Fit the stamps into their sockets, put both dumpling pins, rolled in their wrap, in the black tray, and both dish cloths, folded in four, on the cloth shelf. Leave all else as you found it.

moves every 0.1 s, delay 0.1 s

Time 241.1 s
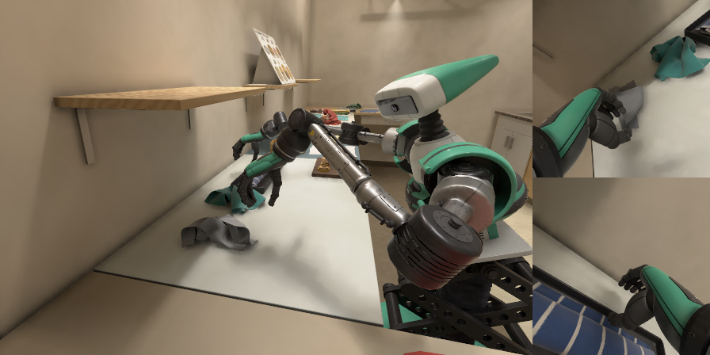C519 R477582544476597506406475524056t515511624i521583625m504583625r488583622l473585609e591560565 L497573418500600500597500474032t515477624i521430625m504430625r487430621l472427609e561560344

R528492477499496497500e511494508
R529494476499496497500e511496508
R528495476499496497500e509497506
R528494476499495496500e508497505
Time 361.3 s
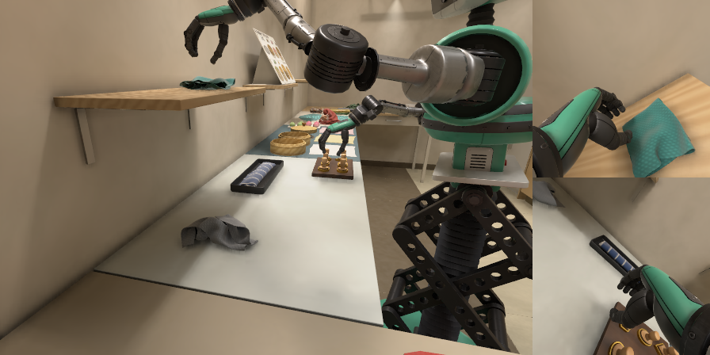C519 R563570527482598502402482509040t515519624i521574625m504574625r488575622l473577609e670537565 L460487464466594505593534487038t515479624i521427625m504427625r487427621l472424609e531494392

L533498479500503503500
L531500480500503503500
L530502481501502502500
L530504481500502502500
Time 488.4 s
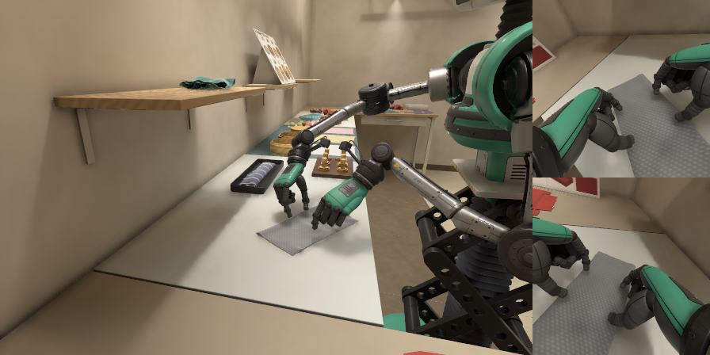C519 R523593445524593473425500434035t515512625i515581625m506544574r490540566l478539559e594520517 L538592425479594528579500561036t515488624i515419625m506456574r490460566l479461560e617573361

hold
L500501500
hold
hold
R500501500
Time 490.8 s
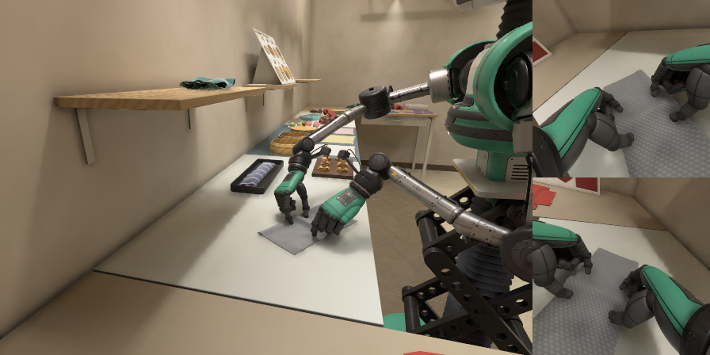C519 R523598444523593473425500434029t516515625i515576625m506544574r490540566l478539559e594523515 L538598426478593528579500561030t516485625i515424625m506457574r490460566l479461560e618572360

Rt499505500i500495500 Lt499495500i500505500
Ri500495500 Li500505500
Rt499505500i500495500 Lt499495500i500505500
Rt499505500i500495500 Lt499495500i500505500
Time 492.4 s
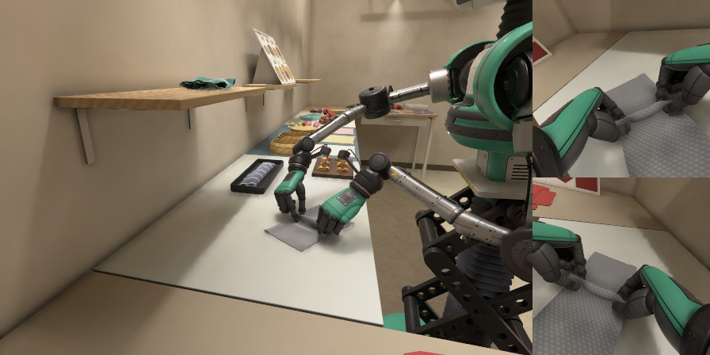C519 R523598444523593473425500434000t516534625i517555627m506544574r490540566l478539559e594523515 L538598426478593528579500561000t517466625i516446626m506457574r490460566l479461560e618572360

R500504500t500507498m500500499 Lt498498499i501506498
Rt500511496i502489496m500500497r500500497l501500498 Lt499494498i501504499
Rt500512496i502489496 Lt499490497i501509497m500500497r500499498l500500498
Rm500500497r500500497l501501497 Lt499488497i501510497r500500497
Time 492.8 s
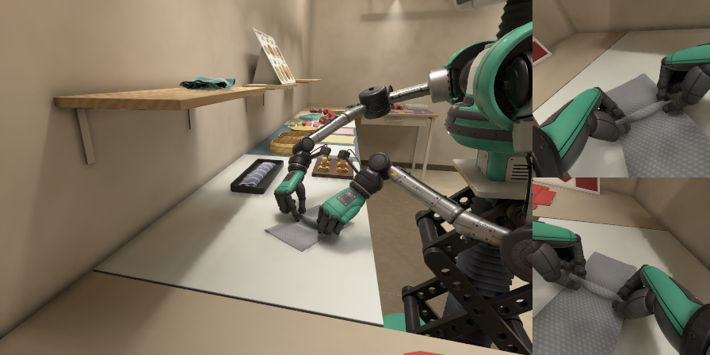C519 R523598444524593473425500434000t516535625i517552626m506544573r490540564l479539558e594523515 L538598426478593528579500561000t517465625i517447626m506457574r490460566l479461560e618572360

Rm500500497r500500497 Lm501500497l501500497
Rm500500497l501500498 Lm501500497r500500497
Rm500500497r500500497l500500498 Lt499488496i502511496m500500497r500500497l501499498
Rm500500497l500500498 Lm500500497l500500498
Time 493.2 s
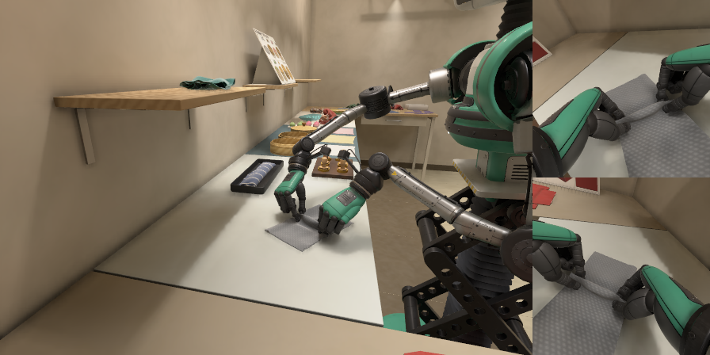C519 R523598444524593473425500434000t516535625i518552626m506544569r490540561l479540555e594523515 L538598426478593528579500561000t517464625i516448626m507456570r490460562l479460557e618572360

Rm500500497r500501497l500500498 Lm500500497r500500497l500500498
Rm500500497r500501497l500501498 Lm500500497l500500498
R500502500t500515496i501487495m500500497l500501498 Lt499485495i502514495m500500497r500499497l500499498
R500501500t500515495i501486494r500501498l500501498 L500501500t499484495i502515495m500500497l500499498
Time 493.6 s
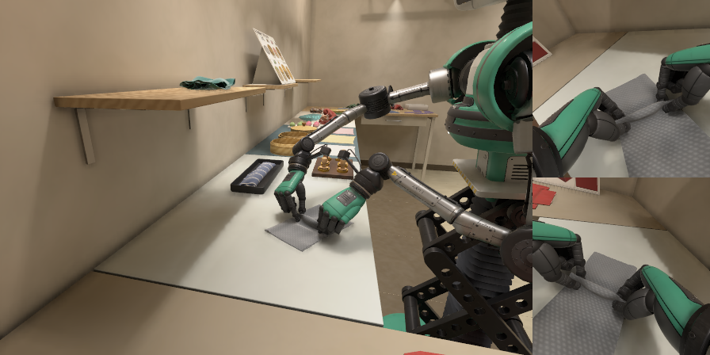C519 R523598444524593473425500434000t516535625i518552626m506544565r490541558l478540553e594523515 L538598426478593528579500561000t517464625i517448626m506456566r490460559l479460554e618572360

R500498500t500515495m500501498 L500498500l500499498
R500494500r500501499l500501499 L500494500m500499498r500499499l500499498
R500489500r499501499 L500489500
R500485500 L500486499m500499499r499499499
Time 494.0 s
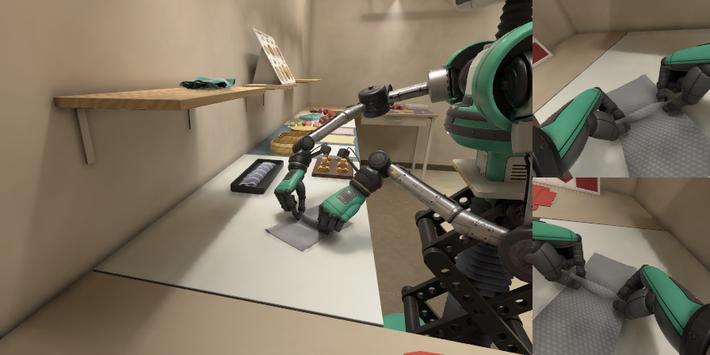C519 R523596444524593473425500434000t515536625i517551625m506545563r490542556l478542551e594522516 L538596426479594528579500561000t517464625i516448626m506456563r490459557l478459551e618572360

R500483501r500501499 L500484499r499499499
R500482500r500501500 L500482500
R499481500 L500482500r500499499
R500481501 L500482501e492501504
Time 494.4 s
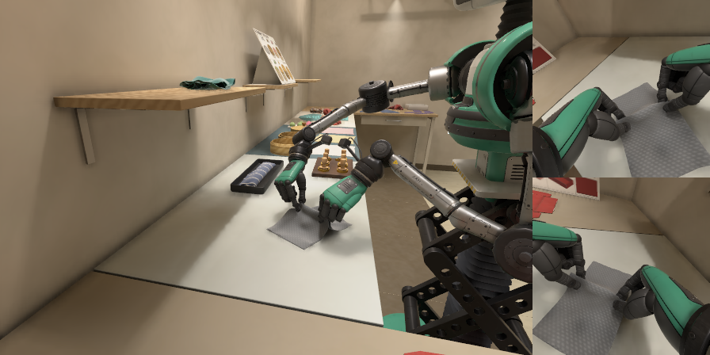C519 R523589444524593473425500434000t515536625i517551625m506545563r490543556l478542551e594518518 L538589426478594528579500561000t517464625i516448626m506455563r490458556l478458551e616573362

R500481501e499486504 L500481501e490501504
R499482500 L500480501
R499481499 L501480500
R500481500 L501481499
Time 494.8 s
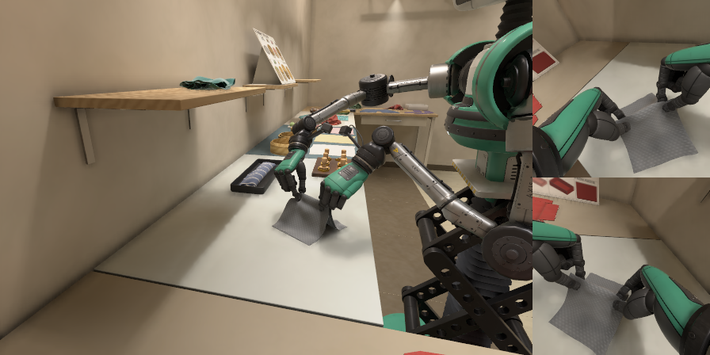C519 R523581444524593473425500434000t515536625i517551625m506545563r490543556l478542551e594513520 L538581426478594528579500561000t517464625i516448626m506455563r490457556l478458551e613573364

R501482501 L501482499
R500482500 L500482499
R499482500 L500482499
R499482501 L500482499
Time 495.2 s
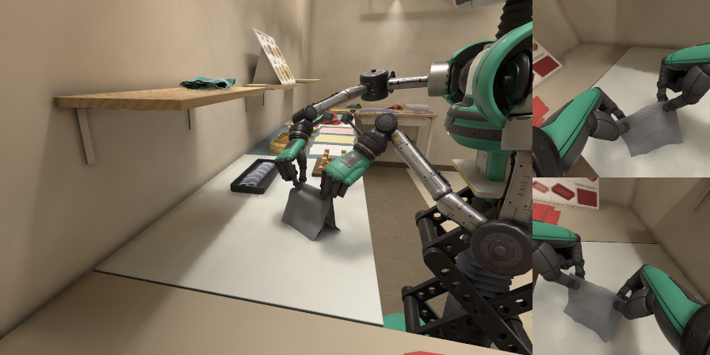C519 R523573444524593473425500434000t515536625i517551625m506545563r490543556l478542551e595509522 L538573426478594528579500561000t517464625i516448626m506455563r490457556l478458551e610574367

R500482501e500488502 L500483499
R500482501 L500482500
R500484501 L500483500
R500486501 L500486500
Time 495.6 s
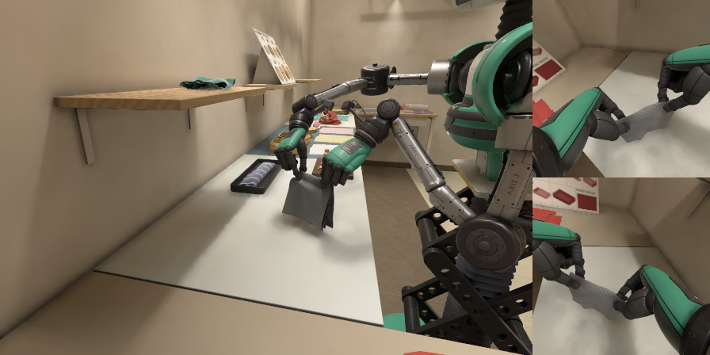C519 R523565444524593473425500434000t515536625i517551625m506545563r490543556l478542551e595504523 L538565426478594528579500561000t517464625i516448626m506455563r490457556l478458551e605574371

R500490501 L500490500
R500494500 L501493500
R500497500 L501496499
hold
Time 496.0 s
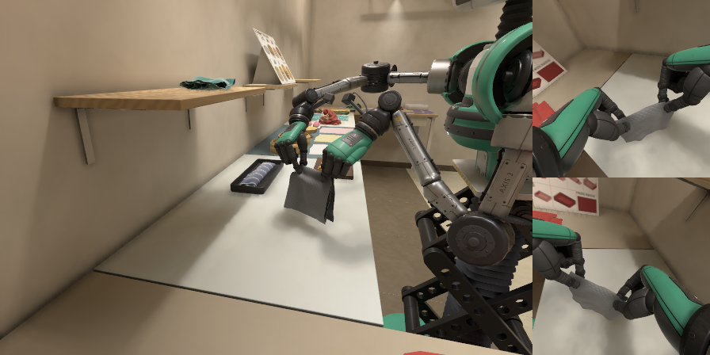C519 R523562445524593473425500434000t515536625i517551625m506545563r490543556l478542551e595502523 L538561426478594528579500561000t517464625i516448626m506455563r490457556l478458551e603573374

hold
hold
L500500500
hold
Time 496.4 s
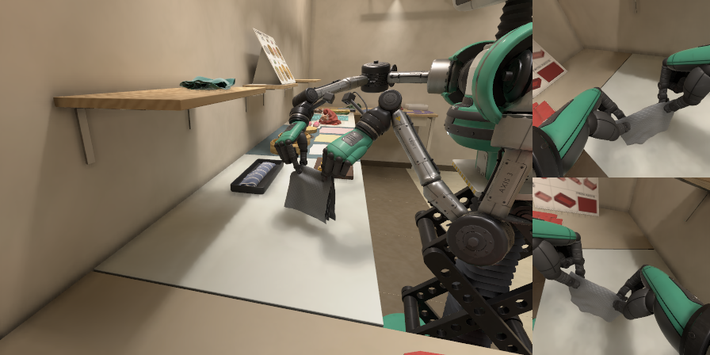C519 R523561445524593473425500434000t515536625i517551625m506545563r490543556l478542551e595502523 L538561426478594528579500561000t517464625i516448626m506455563r490457556l478458551e602573374

hold
hold
hold
Li503515494
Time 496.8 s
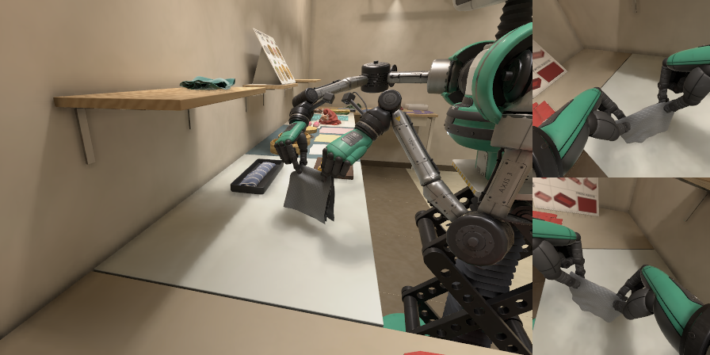C519 R523561445524593473425500434000t515536625i517551625m506545563r490543556l478542551e595502523 L538561426478594528579500561000t517464625i516448626m506455563r490457556l478458551e602573374

hold
R500499500
hold
hold
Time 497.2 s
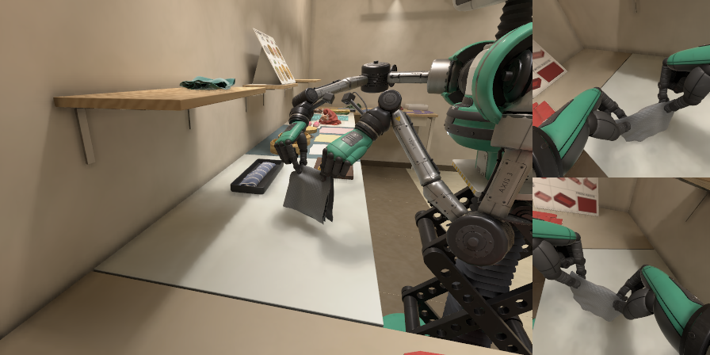C519 R523561445524593473425500434000t515536625i517551625m506545563r490543556l478542551e595502523 L538561426479594528579500561000t517464625i519448626m506455563r490457556l478458551e602573374

hold
hold
hold
hold
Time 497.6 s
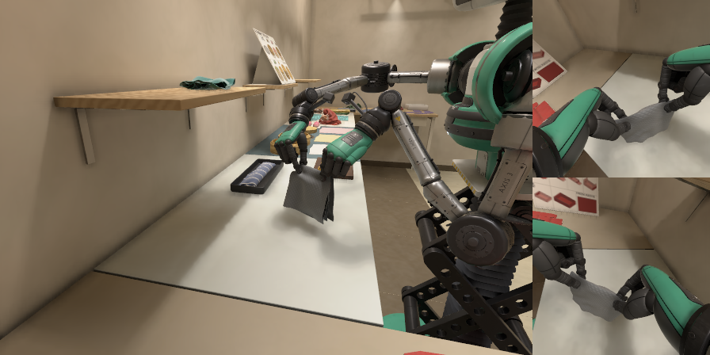C519 R523561445524593473425500434000t515536625i517551625m506545563r490543556l478542551e595502523 L538561426479594528579500561000t517464625i519448626m506455563r490457556l478458551e602573374

hold
hold
hold
hold
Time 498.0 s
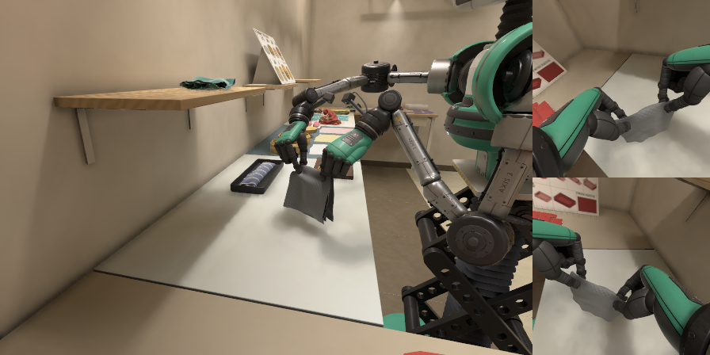C519 R523561445524593473425500434000t515536625i517551625m506545563r490543556l478542551e595502523 L538561426479594528579500561000t517464625i519448626m506455563r490457556l478458551e602573374

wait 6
R500499501500501500500 L499499500500501500500
R499498501500502500500 L498498501500503500500
R499497503500505501500 L496498501500505500500
R500497505500508501500 L494497501500507501500
R501496506499510501500 L492495501500510501500
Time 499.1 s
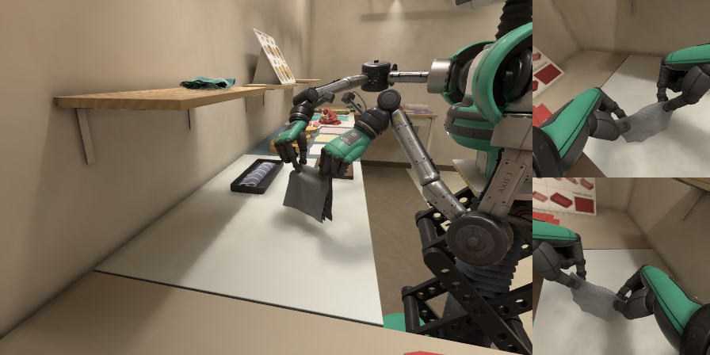C519 R522561445522593472422500437000t515536624i517551625m506545563r490543556l478542551e596501524 L537561426480594529582500558000t517464625i519448626m506455563r490457556l478458551e602573374

R501495506499511501500 L490494502500512501500
R501493507500513501500e507477506 L489493502499513501500
R501493507500514501500e507473504 L489492502499514502500
R501491508499514501500e508472503 L489490502500514502500
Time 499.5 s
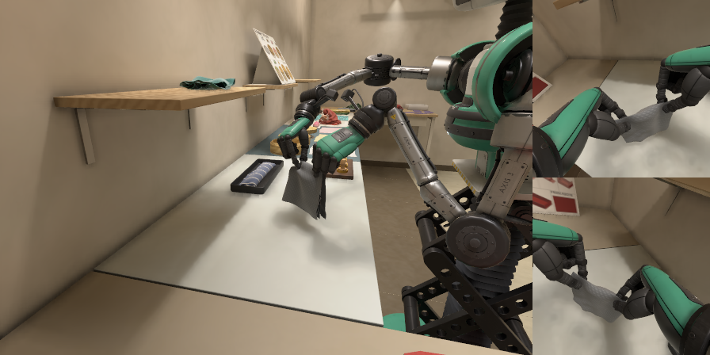C519 R523559448516594468413498451000t515536624i517551625m506545563r490543556l478542551e599494528 L533558427484594531590501543000t517464625i519448626m506455563r490457556l478458551e599573372

R501490508499513502500e508473502 L489490502500514502500
R500488508500513502500e507470497 L489489503500514502500
R500487508500514501500 L488488505500514502500
R500485507500514501500e508472495 L487486505500513502500
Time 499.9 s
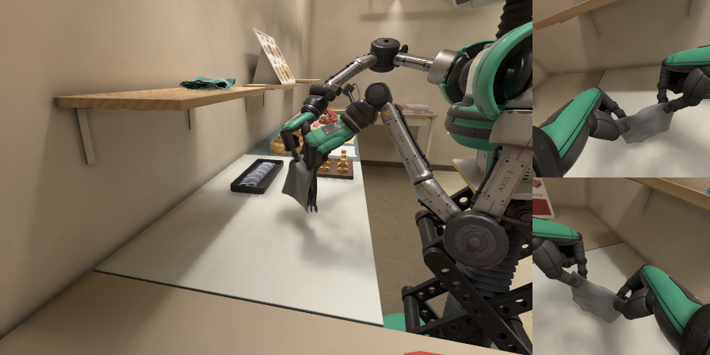C519 R522555451506593465405495470000t515536624i517551625m506545563r490543556l478542551e602482528 L528554428488594533597504523000t517464625i519448626m506455563r490457556l478458551e595571370

R500484506500514502500e508482499 L486484505500513502500
R499483506500514502500 L487482504500514502500
R499481507500513502500 L487481504500513503500
R499480506500513503500 L487479504501512503500
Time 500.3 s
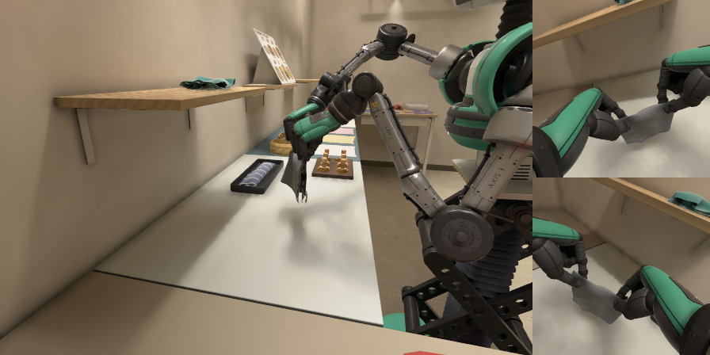C519 R522548454496593465401493491000t514536624i517551625m506545563r490543556l478542551e606473527 L522547430493593535600507502000t517464625i519448626m506455563r490457556l478458551e587568371

R500480505500512503500 L487478504501512502500
R500479504500512502500 L488478505500511502500
R500479503501511502500e505488496 L489479506500510503500
R500479503501510502500e505487495 L491479506501510503500
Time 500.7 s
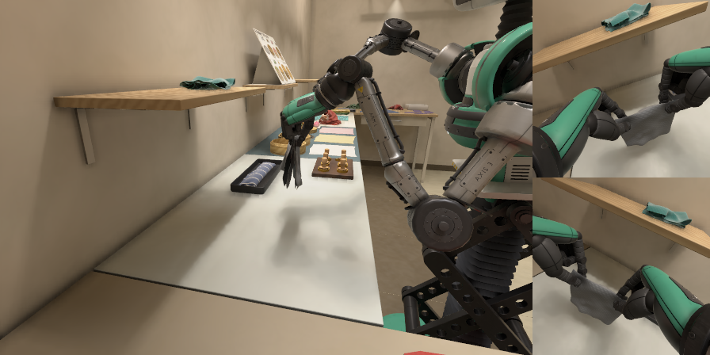C519 R521539457486593466401489510000t514536624i517551625m506545563r490543556l478542551e609469528 L517538433496593536598510484000t517464625i519448626m506455563r490457556l478458551e578564373

R499478503501509502500e505488496 L493478506501510502500
R499477504501509502500e505489496 L492477506501509502500
R499477503501509502500e505488495 L490476506501509502500
R499476503501509502500e505488494 L490476506501509502500
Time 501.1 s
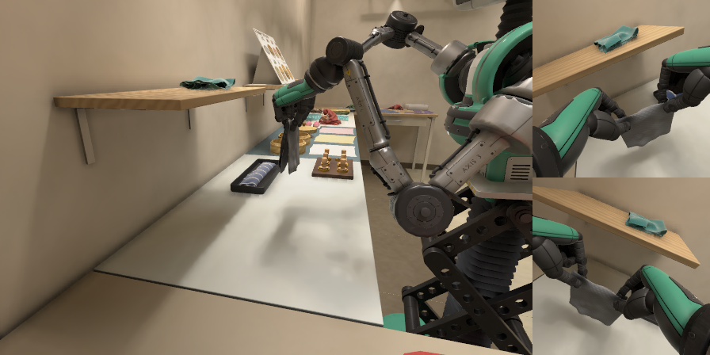C519 R520529458478593470404485524000t514536624i517551625m506545563r490543556l478542551e611463526 L513529435498593537594514470000t517464625i519448626m506455563r490457556l478458551e570558376

R498475502501509502500e505488494 L490476506501509503500
R498476502500509502500e504489493 L490476506501508503500
R498477502501508502500e504489492 L491476505501508502500
R498481502501506502500e503491493 L493481504501507502500
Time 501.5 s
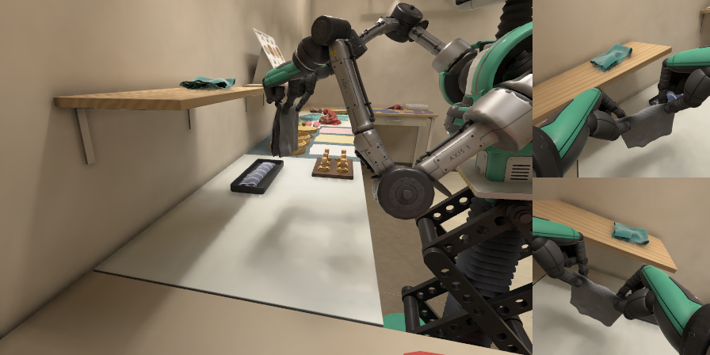C519 R519519459471592474409482537000t514536624i517552625m506545563r490543556l478542551e613458523 L509518438500592538589518458000t517464625i519448626m506455563r490457556l478458551e562551380

R499485502501505502500 L494486503501505502500
R500489502500504501500 L496490502501503501500
R500494501500502500500 L498494500501502501500
R500497501500501500500
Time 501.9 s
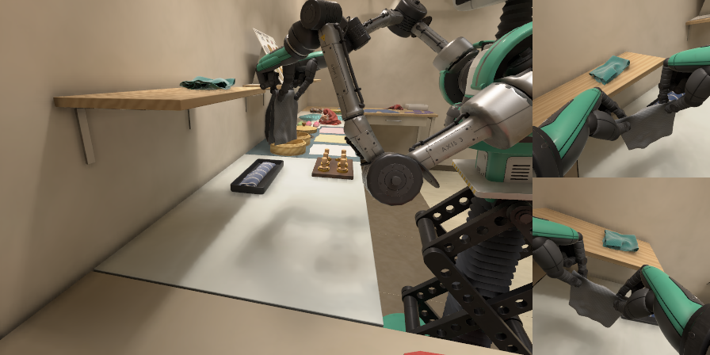C519 R518512460467592477412479544000t514536624i517552625m506545563r490543556l478542551e614455521 L506512440501592539585520450000t517464625i519448626m506455563r490457556l478458551e558545382

L500499500500500500500
hold
hold
hold
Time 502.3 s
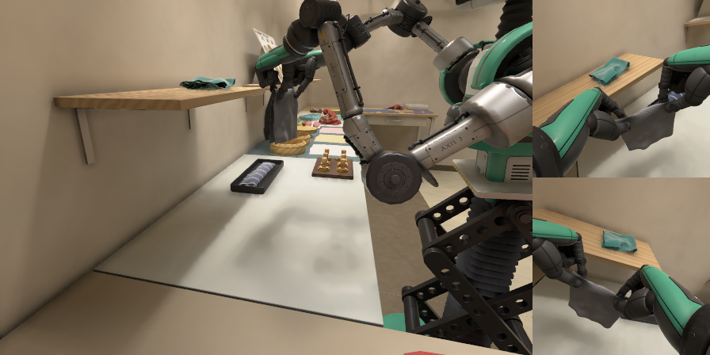C519 R518511461467592477413479545000t514536624i517552625m506545563r490543556l478542551e614455521 L506511440501592540584520450000t518464625i519448626m506455563r490457556l478458551e558545382

R500497499e497504504 L501497498
R501491499e493511511 L501491498e501491496
R501483500e492511514 L501484499e502483493
R501478501500500501500e493508512 L501479499e503477492
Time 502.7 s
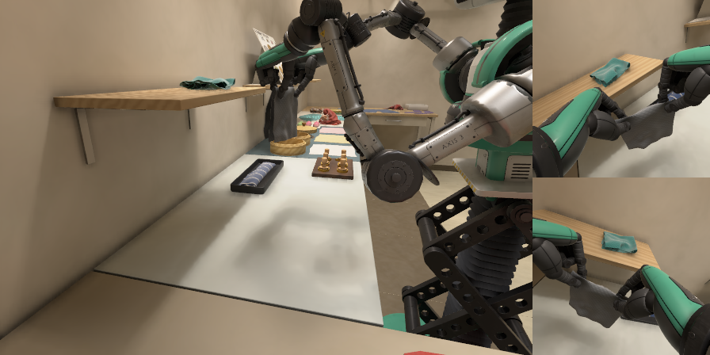C519 R518510460467592478413479544000t514536624i517552625m506545563r490543556l478542551e613457523 L506509439501592540584520450000t518464625i519448626m506455563r490457556l478458551e558543381

R501474500e494505509 L501474499e502473493
R501473500e494503506 L501473500e500472495
R500477500e495500504 L500476500e501475495
R499480500e496497502 L499480500e503478495
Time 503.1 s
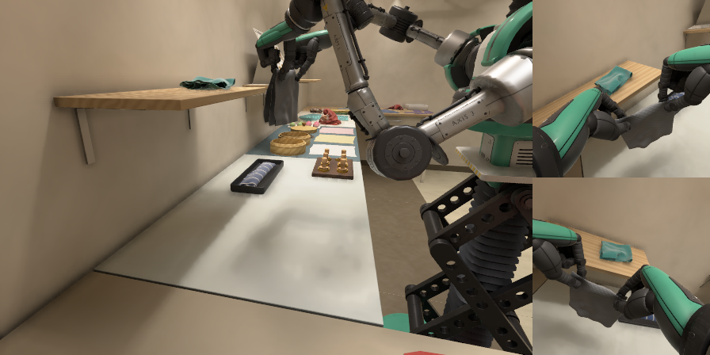C519 R519498460466591478413479544000t514536624i517552625m506545563r490543556l478542551e610460527 L507498439501592540584520450000t518464625i519448626m506455563r490457556l478458551e558532379

R499481500e497495501 L499481500e504479496
R500481500e497495501 L500480500e503478496
R501481501e497495501 L501480500e503478496
R501479501e497495500 L500480500e503478496
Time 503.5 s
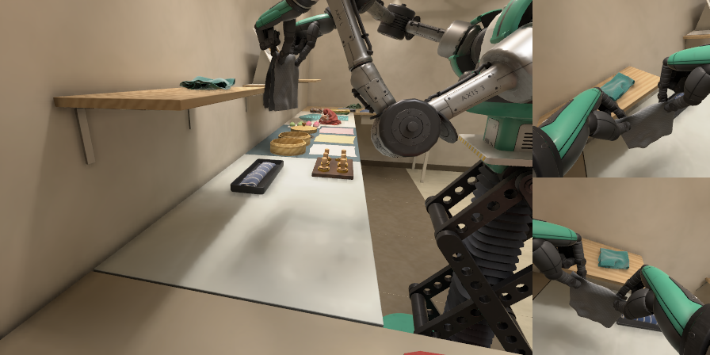C519 R518490460466591478413479544000t514536624i517552625m506545563r490543556l478542551e609458528 L506489439501592540584520450000t518464625i519448626m506455563r490457556l478458551e559521377

R500479500e497495500 L500480500e502477496
R499481500e496496499 L499480499e502478495
R499482500e496498499 L499481499e502479495
R500481500e495501498 L500481500e502479496
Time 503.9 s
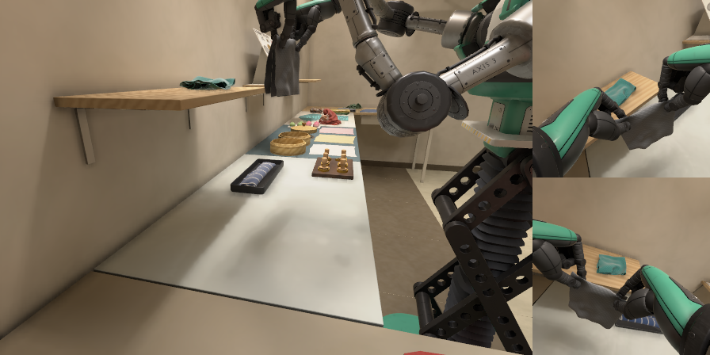C519 R518481460466591478413479544000t514536624i517552625m506545563r490543556l478542551e608456528 L506480439501592540584520450000t518464625i519448626m506455563r490457556l478458551e560511375

R500484500e495504498 L500484500e503481495
R500490500e495508497 L500489500e504485494
Re496513497 Le502493494
R500500500500500500500
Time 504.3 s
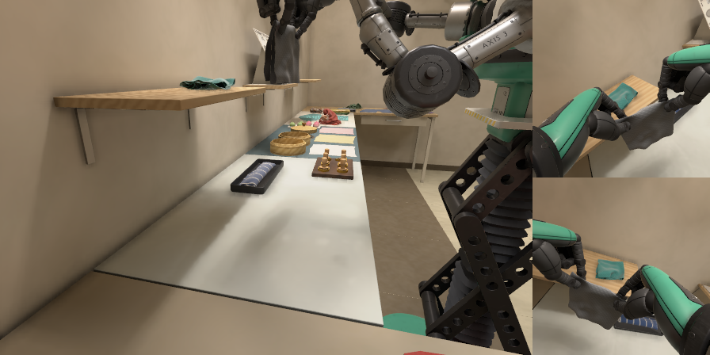C519 R518474460466591478413479544000t514536624i517552625m506545563r490543556l478542551e606457527 L506474439501592540584520450000t518464625i519448626m506455563r490457556l478458551e561503373

hold
hold
hold
hold
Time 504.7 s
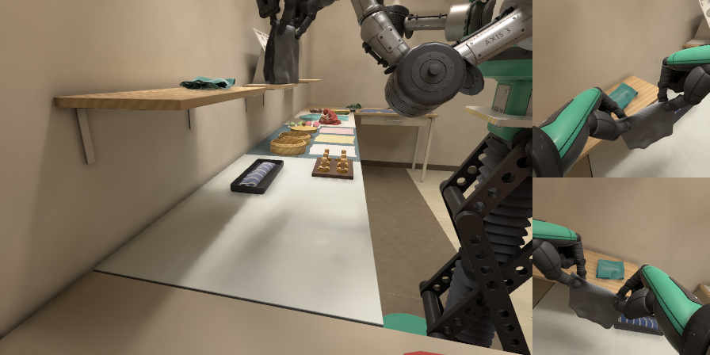C519 R518474460467592478413479544000t514536624i517552625m506545563r490543556l478542551e605460527 L506474439501592540584520450000t518464625i519448626m506455563r490457556l478458551e561503373

B503502507
B509506522
B517512539
B522516552
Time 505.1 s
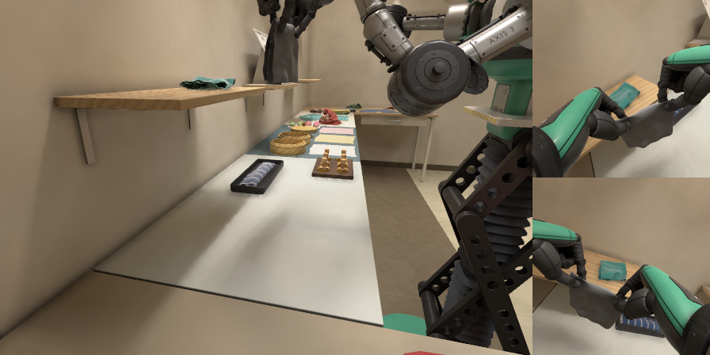C519 R517473457467591476412479542000t514536624i517552625m506545563r490543556l478542551e600460525 L505473435500592539586521453000t518464625i519448626m506455563r490457556l478458551e561503370

B524517558
B523516555
R503498500 B519514546
B512509530
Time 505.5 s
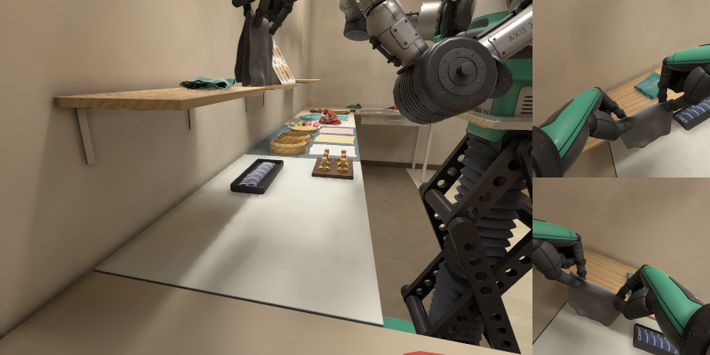C519 R499475431472592472406479527000t514536624i517552625m506545563r490543556l478542551e573459513 L491474408494592539592520467000t517464625i519448626m506455563r490457556l478458551e560503353

hold
hold
R504498505500500500500
hold
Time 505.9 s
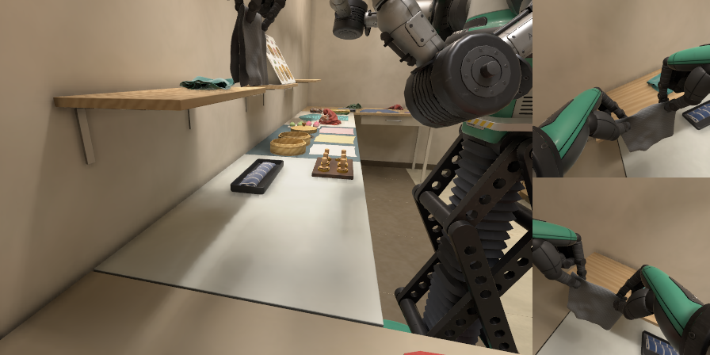C519 R497474422473592470405479522000t514536624i517552625m506545563r490543556l478542551e565459508 L491474399492592539594520472000t517464625i519448626m506455563r490457556l478458551e560503348

hold
hold
hold
hold
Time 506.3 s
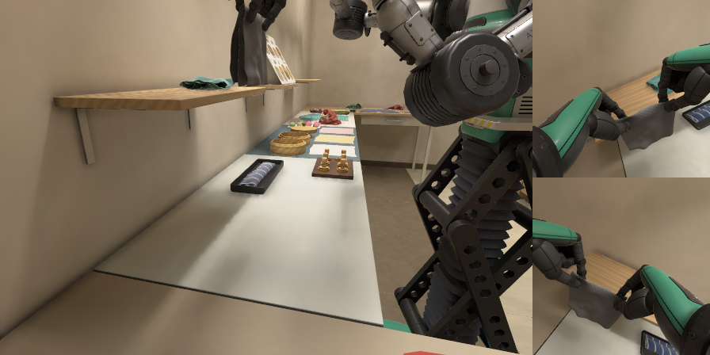C519 R497474423473592471405479522000t514536624i517552625m506545563r490543556l478542551e565459508 L490474399492592539594520472000t517464625i519448626m506455563r490457556l478458551e560503348

hold
hold
hold
R499500499
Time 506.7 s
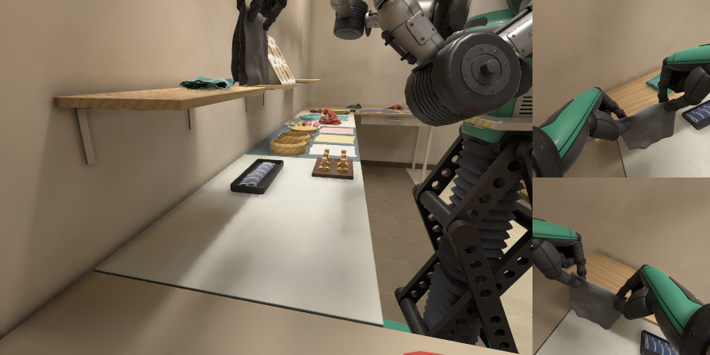C519 R498474423473592470405479522000t514536624i517552625m506545563r490543556l478542551e565459508 L491474400492592539594520472000t517464625i519448626m506455563r490457556l478458551e560503348

hold
hold
hold
hold
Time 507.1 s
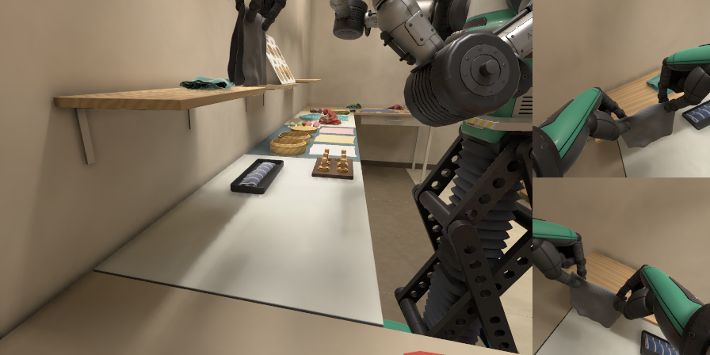C519 R497474423473592471405479522000t514536624i517552625m506545563r490543556l478542551e565459508 L490474399492592539594520472000t517464625i519448626m506455563r490457556l478458551e560503348

hold
L500500500
hold
hold
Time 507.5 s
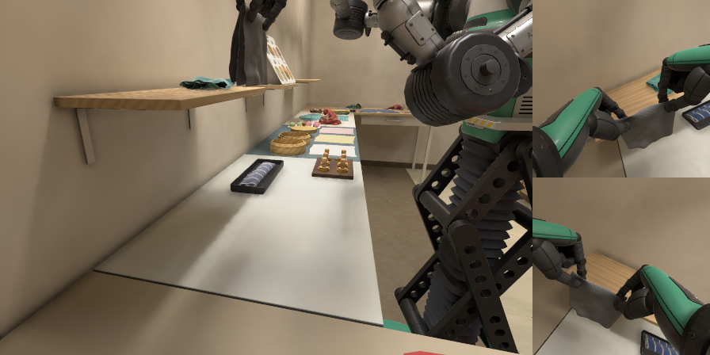C519 R497474423473592470405479522000t514536624i517552625m506545563r490543556l478542551e565459508 L490474400492592539594520472000t517464625i519448626m506455563r490457556l478458551e560503348

hold
hold
hold
hold
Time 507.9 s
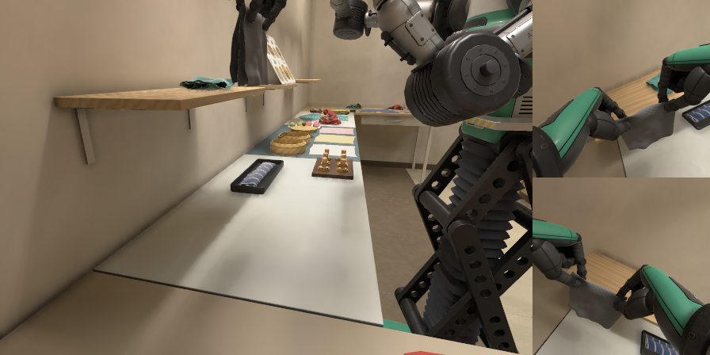C519 R497474423473592470405479522000t514536624i517552625m506545563r490543556l478542551e565459508 L490474400492592539594520472000t517464625i519448626m506455563r490457556l478458551e560503348

hold
hold
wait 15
R499500501 L498499500
R497499501500500501500 L496499501500500501500
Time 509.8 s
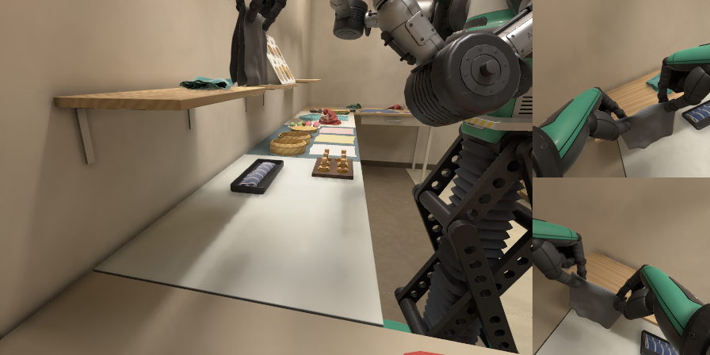C519 R497474423473592470405479522000t514536624i517552625m506545563r490543556l478542551e565459508 L490474400492592539594520472000t517464625i519448626m506455563r490457556l478458551e560503348

R492499503 L492499502
R488500504501500502500 L488500503501500502500
R483500505501500503500 L484500504501500503500
R481499505501500504500 L481500505501500504500
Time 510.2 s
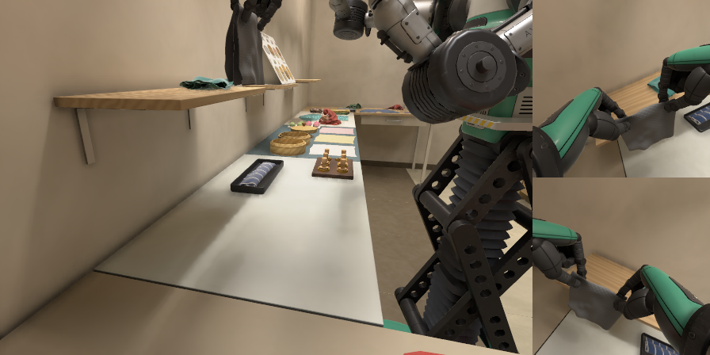C519 R494474424472591471405477522000t514536624i517552625m506545563r490543556l478542551e565460508 L487474401490591539593522472000t517464625i519448626m506455563r490457556l478458551e559502349

R479499505501500504500 L480499506501500504500
R479500505501500504500 L480500507501500504500
R480500506500500504500 L479500507501500504500
R480499507500500504500 L479500506501500504500
